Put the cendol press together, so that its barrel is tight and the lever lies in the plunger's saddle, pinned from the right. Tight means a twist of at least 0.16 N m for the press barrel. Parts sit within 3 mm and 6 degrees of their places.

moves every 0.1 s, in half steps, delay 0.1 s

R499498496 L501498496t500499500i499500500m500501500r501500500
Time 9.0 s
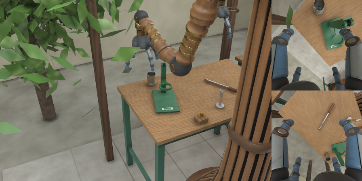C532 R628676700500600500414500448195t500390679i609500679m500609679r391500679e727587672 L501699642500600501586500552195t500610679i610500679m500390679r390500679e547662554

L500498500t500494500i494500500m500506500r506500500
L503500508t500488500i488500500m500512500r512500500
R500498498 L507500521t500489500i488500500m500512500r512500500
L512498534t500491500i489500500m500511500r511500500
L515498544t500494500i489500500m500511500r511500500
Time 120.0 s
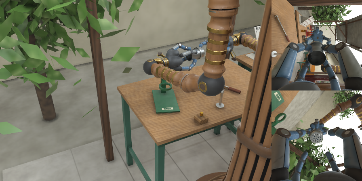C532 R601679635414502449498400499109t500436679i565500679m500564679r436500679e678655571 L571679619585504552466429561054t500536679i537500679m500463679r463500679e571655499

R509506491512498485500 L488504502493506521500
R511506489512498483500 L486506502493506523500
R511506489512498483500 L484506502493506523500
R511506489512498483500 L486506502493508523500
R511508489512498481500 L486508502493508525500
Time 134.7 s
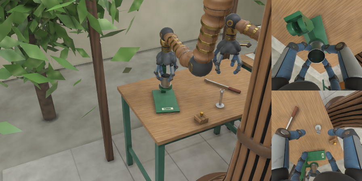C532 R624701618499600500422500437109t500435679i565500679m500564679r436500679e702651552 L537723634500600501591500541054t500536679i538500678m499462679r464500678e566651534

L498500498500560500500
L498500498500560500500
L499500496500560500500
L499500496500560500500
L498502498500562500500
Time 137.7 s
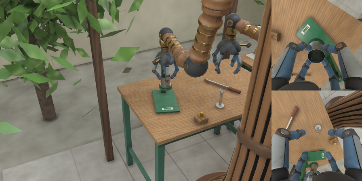C532 R624701618499600500422500437109t500435679i565500679m500564679r436500679e702651552 L536723635500600500400500501054t500536679i538499679m499462679r464499678e561651533

L500500498500560500500
L500500498500560500500
L500500498500560500500
L500500498500560500500
L500502498500560500500
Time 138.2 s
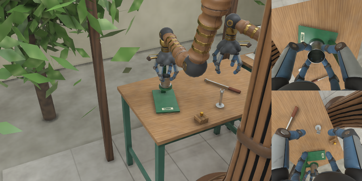C532 R624701618499600500422500437109t500435679i565500679m500564679r436500679e702651552 L536723635500600499418500557054t500536679i538500678m499462679r464499678e559651533

L500500498500552500500
L500500498502534500500
L500500498502518500500
hold
hold
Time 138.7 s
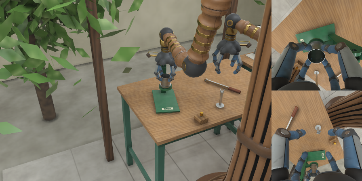C532 R624701618499600500422500437109t500435679i565500679m500564679r436500679e702651552 L537723635499600500447500585054t500536679i538500678m499462679r464499678e559651532

L500500498500500500500t500494498i493501498m500510497r507499498
Lt500498499i498500499m500503499r502500499
Lt500501500i501500500m500499500r499500500
Lt500501500i501500500m500499500r499500500
Lt500502500i502500500m500498500r498500500
Lt500502500i502500500m500498500r498500500
Lt500507500i506500500m500495500r494500500
Lt500507500m500495500r494500500
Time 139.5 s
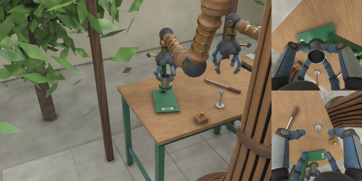C532 R624701618499600500422500437109t500435679i565500679m500564679r436500679e702651552 L537723635499600500448500585060t500539679i541500678m499459679r461499679e559651533

Li504500500
Lr497501500
hold
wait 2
L500494498
L500490498500498500500
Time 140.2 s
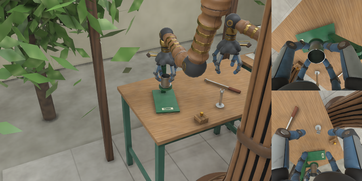C532 R624701618499600500422500437109t500435679i565500679m500564679r436500679e702651552 L537723635499600500448500585071t500545679i545500679m499455679r455500679e559651533

L500490498500488500500
L500490498500476500500
L501494496500460500500
L501498496500442500500
L500500498500424500500
